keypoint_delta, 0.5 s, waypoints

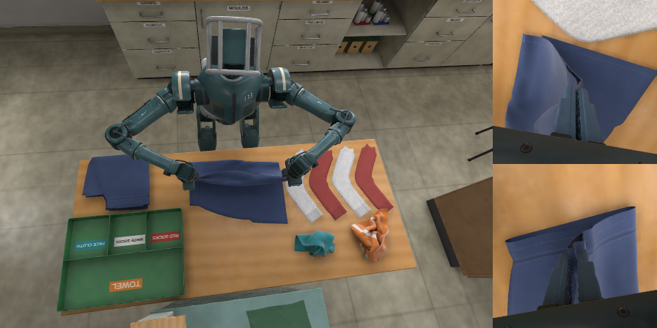R -162 1209 414, -3 98 19, -12 -19 97, 8. L 275 1119 408, -1 99 13, 12 13 -99, 2. Base. Camera 1323, 7 92 38, 100 -8 0

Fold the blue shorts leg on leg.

R506529456495493542497488531 L505558423497498526498496517
